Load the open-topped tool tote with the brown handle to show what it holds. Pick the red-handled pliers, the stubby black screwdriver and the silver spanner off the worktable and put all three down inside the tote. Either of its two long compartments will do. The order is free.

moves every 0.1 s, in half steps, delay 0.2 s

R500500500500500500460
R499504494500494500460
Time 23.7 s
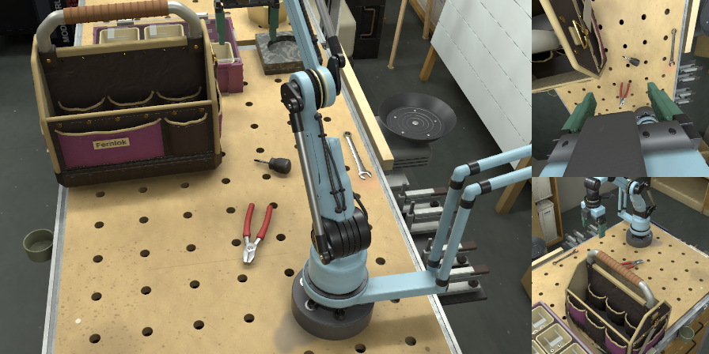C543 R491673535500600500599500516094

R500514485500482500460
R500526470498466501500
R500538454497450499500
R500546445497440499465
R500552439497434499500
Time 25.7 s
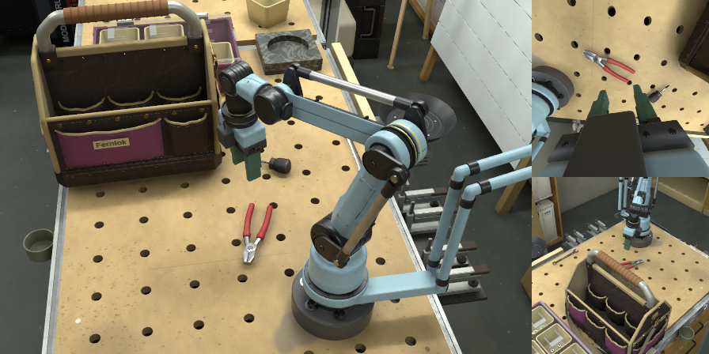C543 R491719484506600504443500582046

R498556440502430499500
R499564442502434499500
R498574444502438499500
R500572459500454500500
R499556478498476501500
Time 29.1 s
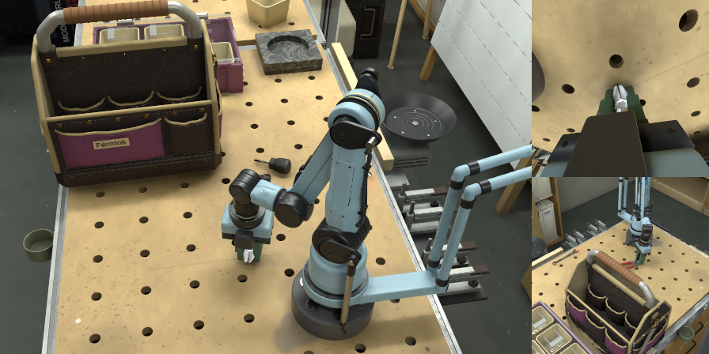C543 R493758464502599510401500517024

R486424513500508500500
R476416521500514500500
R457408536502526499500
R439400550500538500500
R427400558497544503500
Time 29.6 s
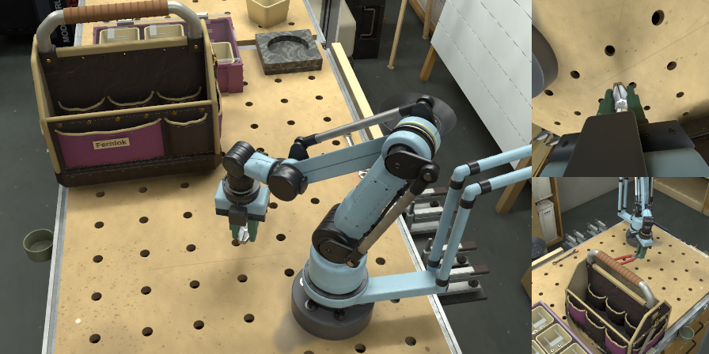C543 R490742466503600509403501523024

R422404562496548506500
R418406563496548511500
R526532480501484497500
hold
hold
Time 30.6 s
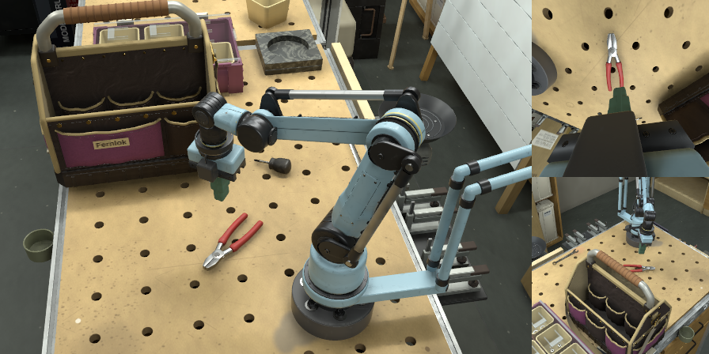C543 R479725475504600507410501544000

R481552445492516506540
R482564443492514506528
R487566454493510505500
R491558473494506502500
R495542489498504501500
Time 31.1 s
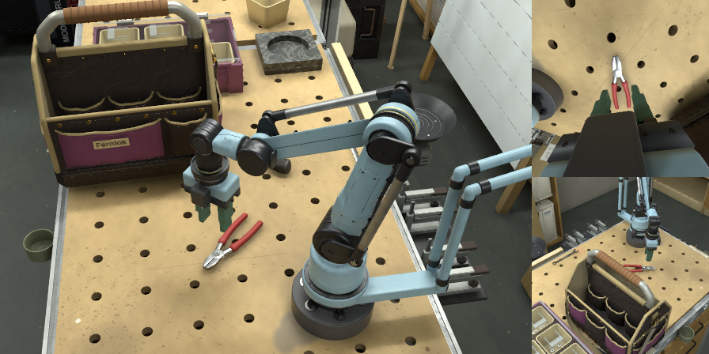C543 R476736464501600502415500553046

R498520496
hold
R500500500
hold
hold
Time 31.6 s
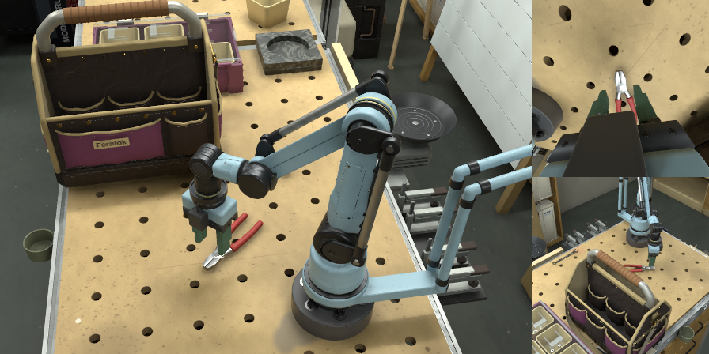C543 R474745460500600500417500555046

R500516500
R497530499500502500500
R497540497
R497544497500502500500
R499538498
R500530500
R500524500
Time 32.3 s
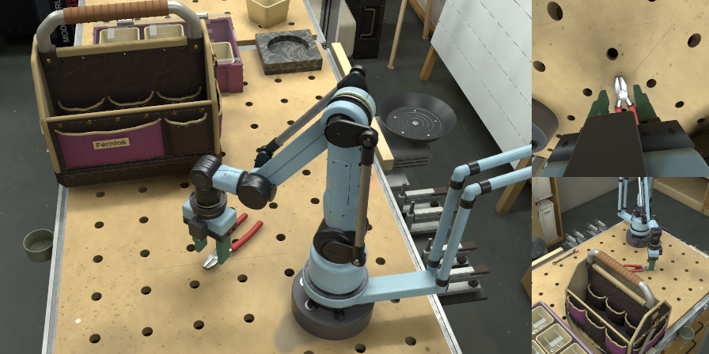C543 R474753459500600500417500556046

R500520500
R500512500
hold
hold
hold
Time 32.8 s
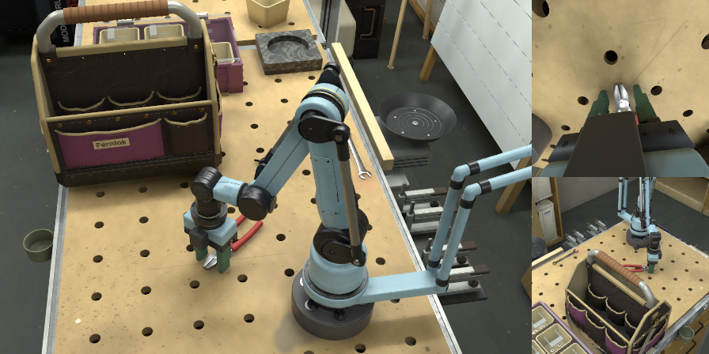C543 R474759459500600500418500557046

R500500500500500500460
R500500500500500500460
R500500500500500500460
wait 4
R500500500500500500460
R500500500500500500470
hold
hold
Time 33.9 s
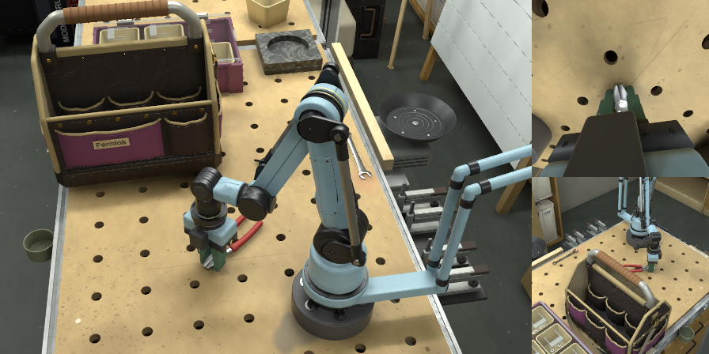C543 R474759459500600500418500557024

hold
R500478500
R498452501
R498422510500498500500
R496402517500496500500
R496388532500494500500
R490382548501492502500
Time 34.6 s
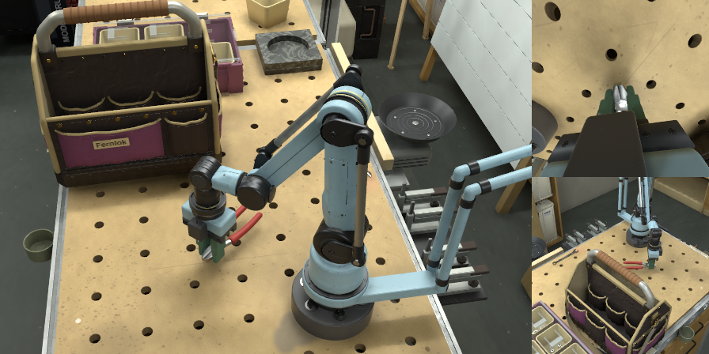C543 R473750460500600500417500556024

R480380561498496505500
R468382566497502508500
R454386570496512511500
R442390573494520516500
R431396573493526520500
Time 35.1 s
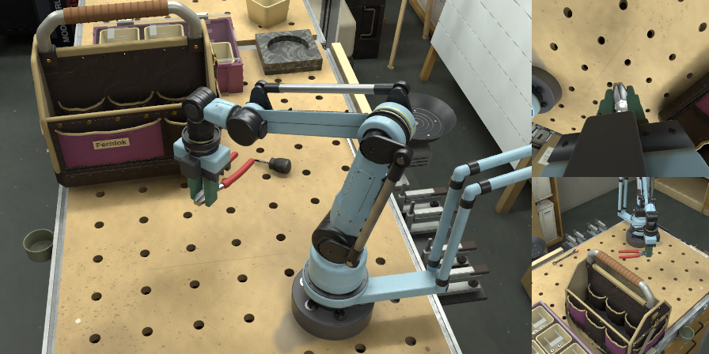C543 R470720472497600498415498553024

R422400573493532525500
R416406573494538527500
R412410575497542528500
R409412576499542529500
R407414577500542530500
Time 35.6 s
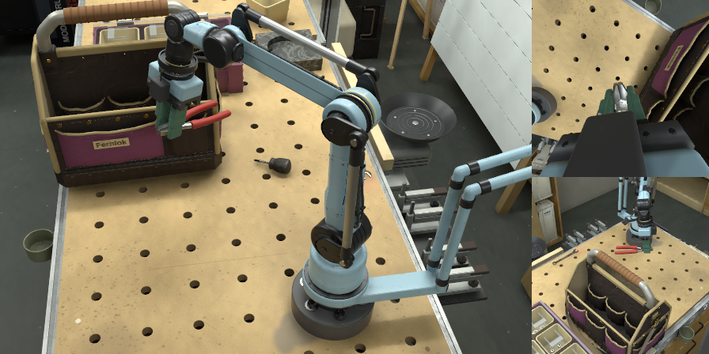C543 R452693490478597494432489573024

R408422579502540530500
R412432579505538526500
R423456574504532520500
R438490564501524513500
R451516558498518510500
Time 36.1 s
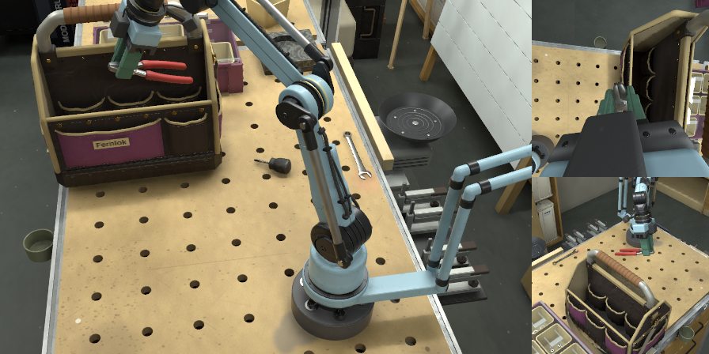C543 R429672510455589506466476591024

R463538551493514505500
R478564540487508499500
R487586532481502497500
R495592528479500496500
R498586525481500495500
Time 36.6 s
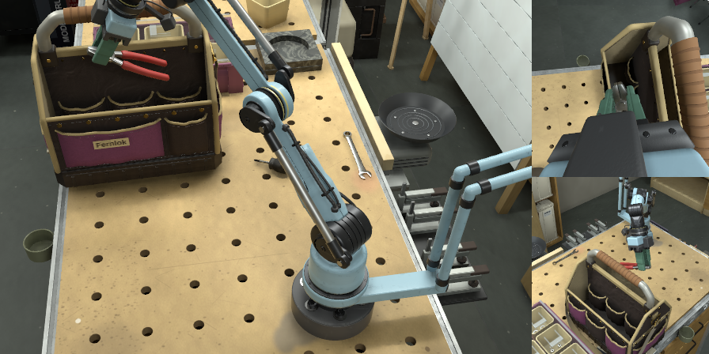C543 R417678524450586509482479596024

R498568520482500495500
R499544513489500496500
R500520504
hold
hold
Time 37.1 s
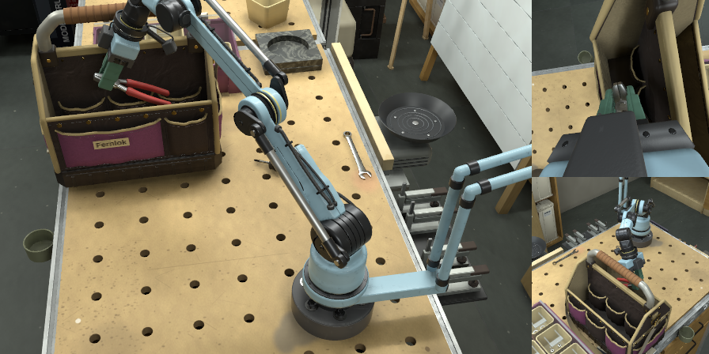C543 R416697530453588495482495598024

hold
R500514500497500499500
R500532500
R501546502497500499500
R503552501
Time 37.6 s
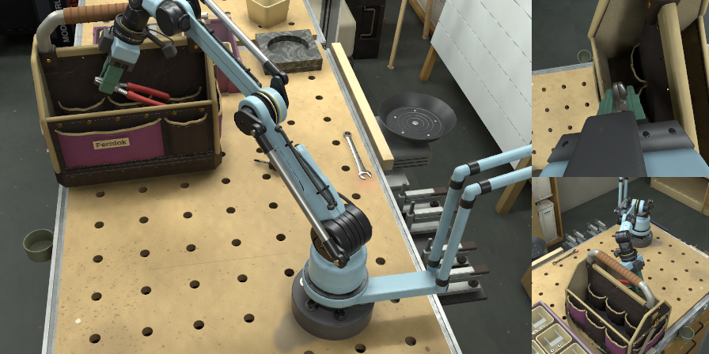C543 R416700530453588494482496598024

R503556501497500497500
R502556499
R500554500497500499500
R500552500497498499500
R501546502
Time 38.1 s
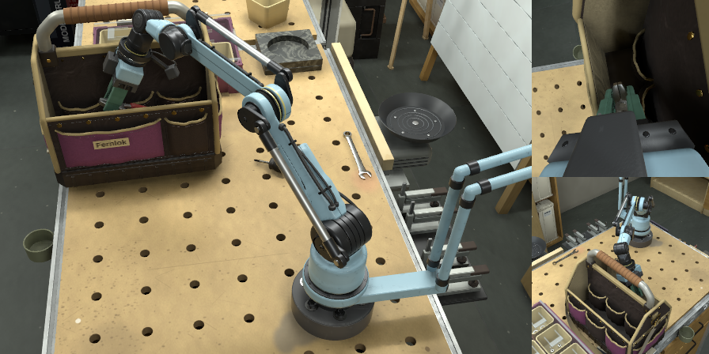C543 R416714530453588493482499598024

R502536499499500498500
R502520499
R500506500
hold
hold
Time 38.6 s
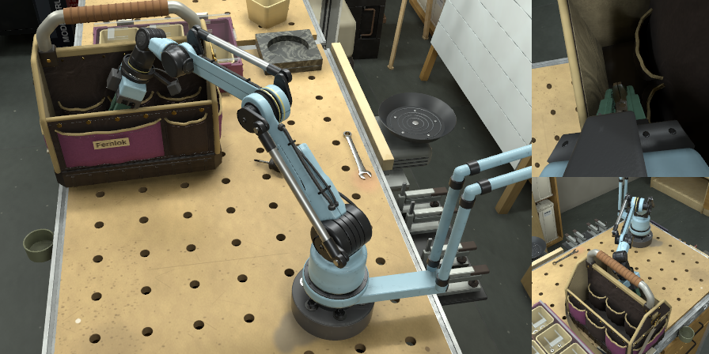C543 R416723530454588491481500598024

hold
R500500500500500500515
R500500500500500500507
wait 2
R500488500
R500468500502500499500
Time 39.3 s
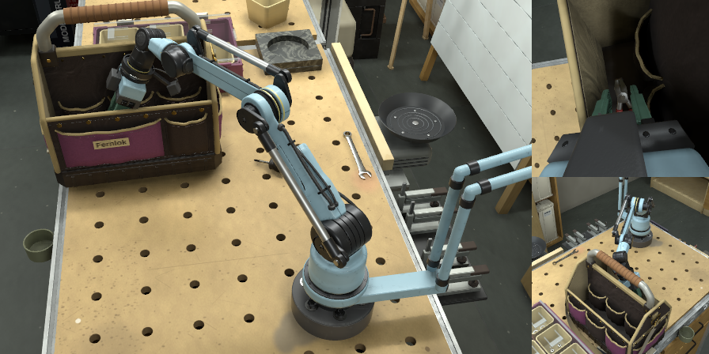C543 R416723530453588491481500598038

R501436497504500500500
R503404492510500502500
R524396485512504502500
R559412479510512498503
R593438478506522493500
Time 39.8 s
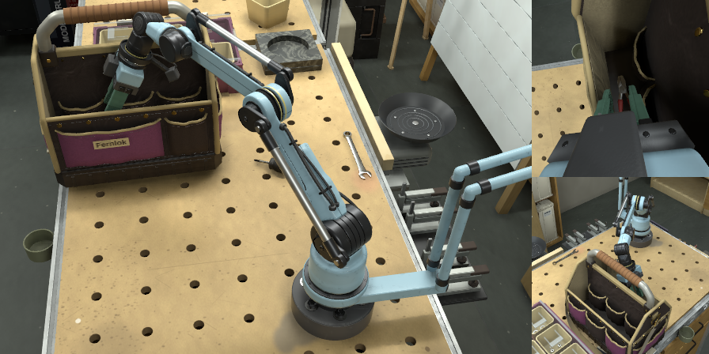C543 R416711529453588494481497598031

R619464477501528493500
R633482480499530492500
R641490483498532490496
R642496487497534488500
R643504493494536487500
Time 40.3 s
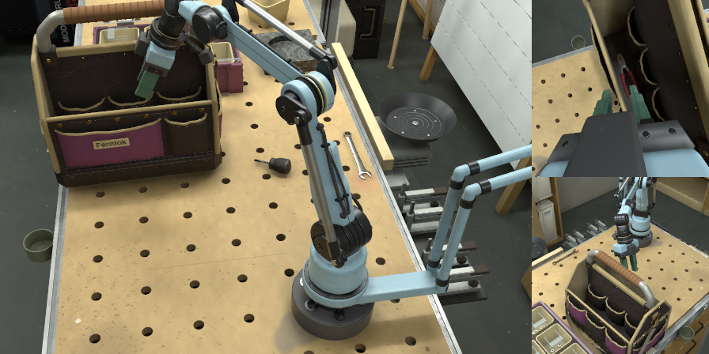C543 R440696524457590507499492600034

R642514502494540487506
R641522509494542485500
R640532516492544486500
R637540524490546487500
R631548531490546487500
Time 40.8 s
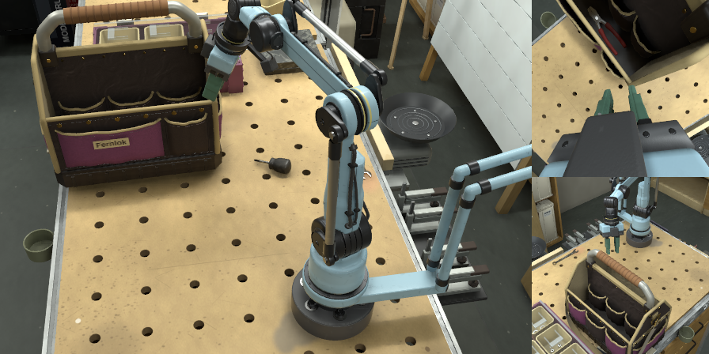C543 R476698523470594516531494595030

R627554537490546487500
R625560542488548488500
R622566545487550490500
R618568547487550490500
R616568546485548491500
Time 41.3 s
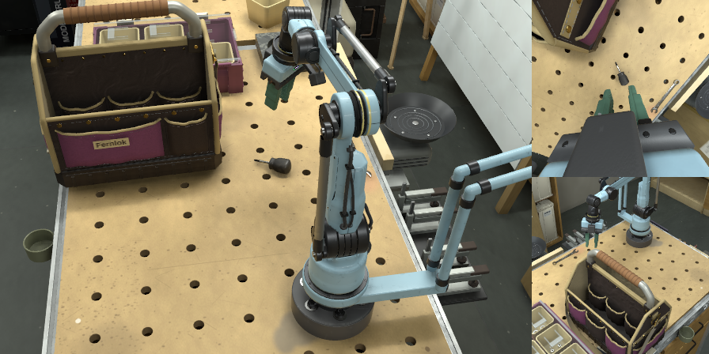C543 R510710531487598516566497575030

R616566546486548493500
R615566544487548495500
R607570541487544495500
R592578537488538497500
R568576527490530498500
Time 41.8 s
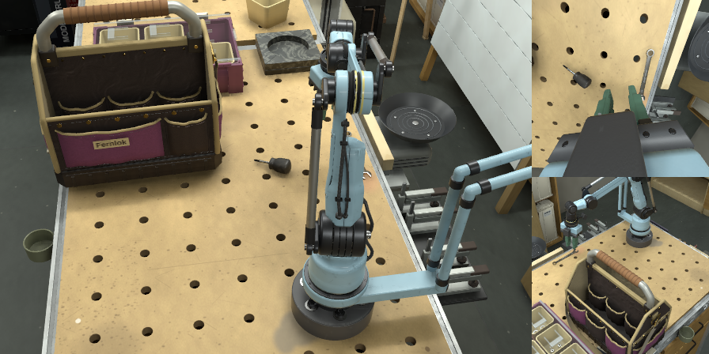C543 R540727543498600507592499540030

R539564516495518498500
R516544506
R504522500500502500500
hold
hold
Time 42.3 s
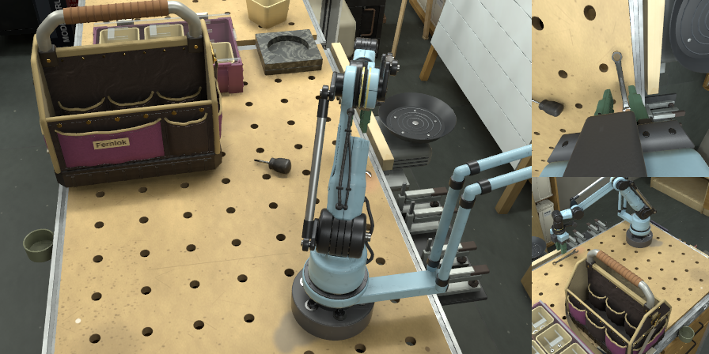C543 R555744549500600500598500519030

hold
hold
R499514503
R500530504
R500542504
R501544502
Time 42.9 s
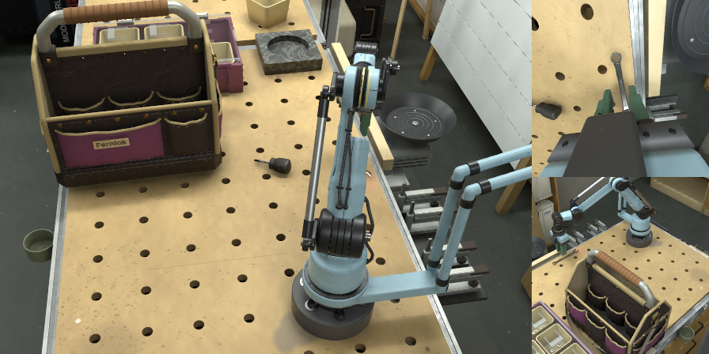C543 R555747549500600500598500518030

R501538502
R500530500
R500524500
R500520500
R500512500
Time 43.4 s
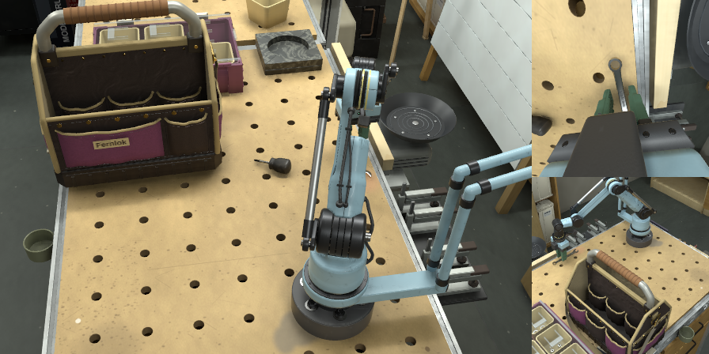C543 R555757549500600500598500518030

R500506500
hold
hold
hold
R500500500500500500470
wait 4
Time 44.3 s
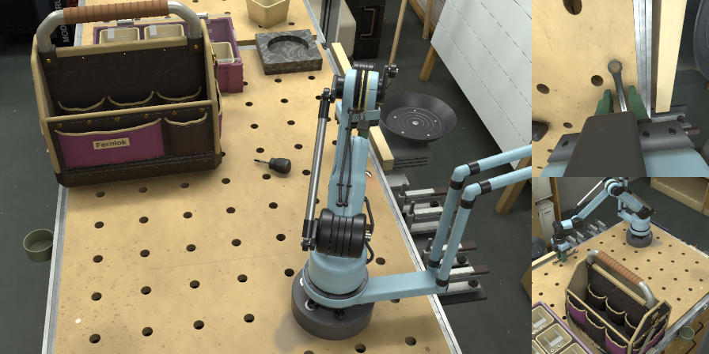C543 R555759549500600500598500518030

hold
hold
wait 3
R500478500
R497454499500502500500
R483426492500506500500
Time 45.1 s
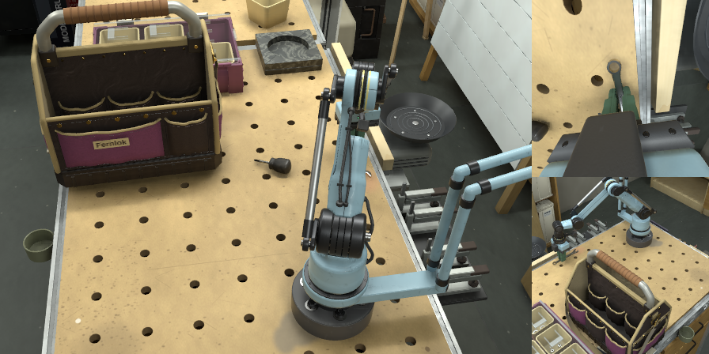C543 R555759549500600500598500518012

R465410485500512500500
R435414471498522501500
R409428461498532501500
R393440453498542501500
R386446453499548503500
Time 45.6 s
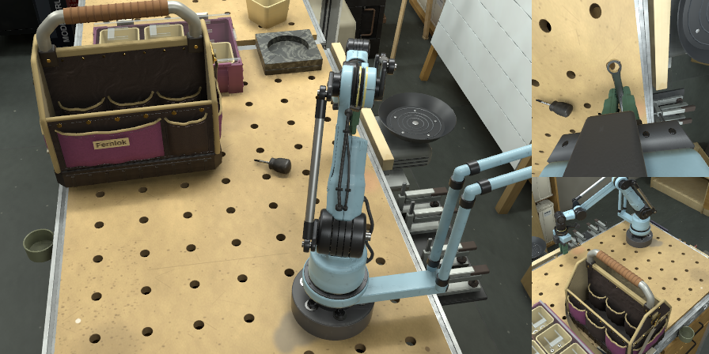C543 R548741546500600500600500510012

R384450454500554504500
R384452454501558506500
R383452455501562508500
R383452455503564507500
R381454457503566507500
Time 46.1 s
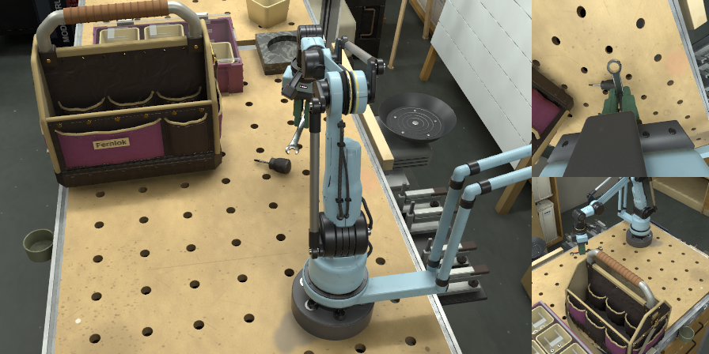C543 R519727534498600500594502466012

R382454459505568507500
R382454464505566507500
R377456468504564505500
R377458477506560504500
R373458487506554504500
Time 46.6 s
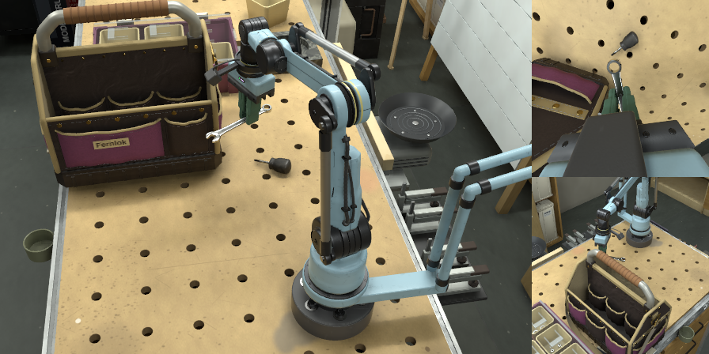C543 R488715523495600507560509420012

R373462503505544502500
R373468520505532502500
R385478536505518502500
R393484550
R415502550498500501500
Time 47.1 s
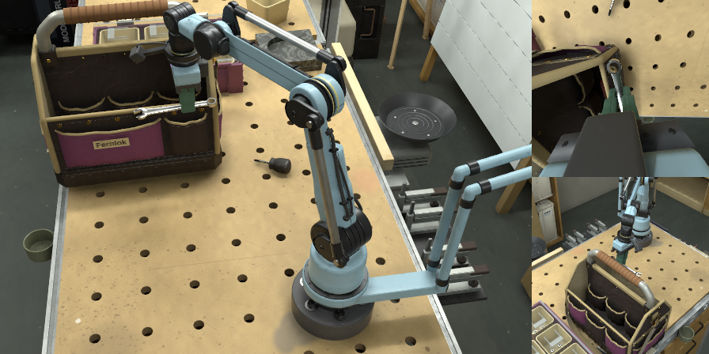C543 R457704521497599513521513403012

R442524542494500501500
R458538538491500499500
R471544530488500498500
R486546519488500498500
R498534512493500499500
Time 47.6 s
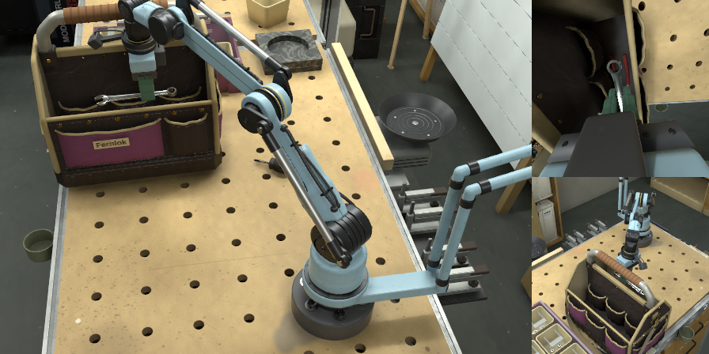C543 R436706532498599510518510402012

R500516504496498500500
hold
R500500500500500500500
hold
hold
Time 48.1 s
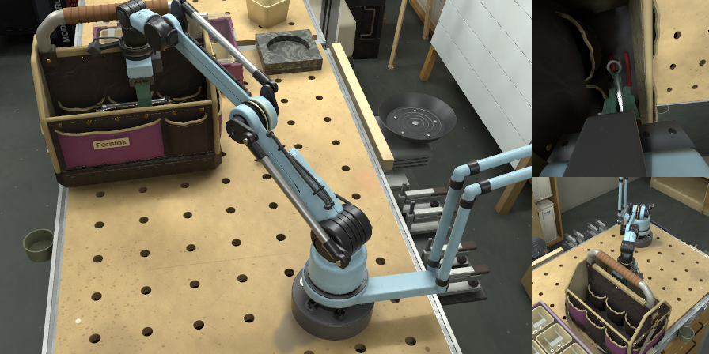C543 R435713534499600504519504402012

R498520505497500499500
R498540510495500498500
R498552510493500499500
R499550507
R501544506
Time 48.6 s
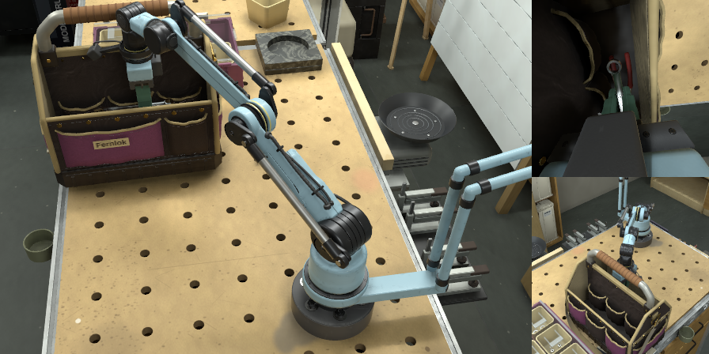C543 R434717535500600503519503402012

R501536502498502501500
R500528500
R500526500
R500526500
R500528500
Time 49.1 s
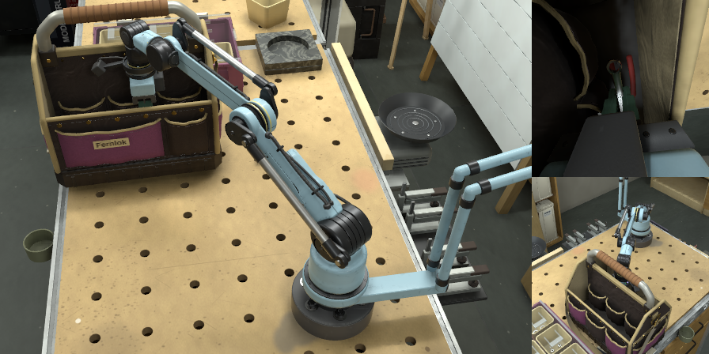C543 R434728536500600500518500402012

R500528500
R500526500
R500526500
R500524500
R500514500
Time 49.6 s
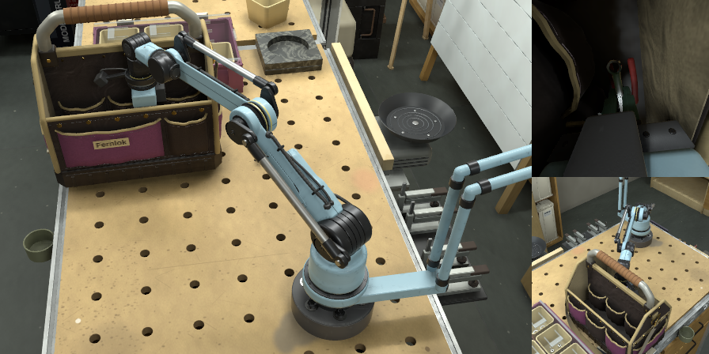C543 R434735536500600500518500402012

hold
R500500500
hold
hold
R500500500500500500514
R500500500500500500504
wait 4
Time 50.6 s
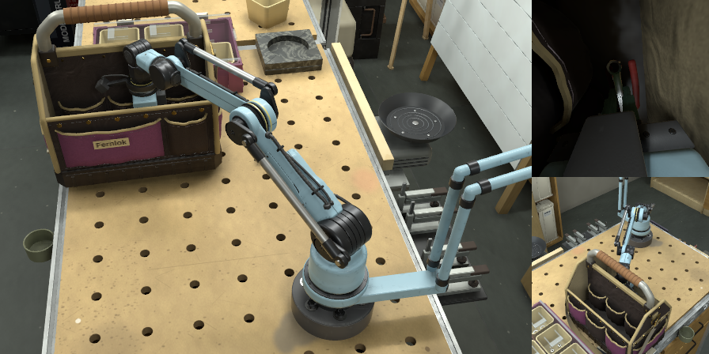C543 R434739536500600500518500402012

hold
hold
R500490500
R500470500
R500452500
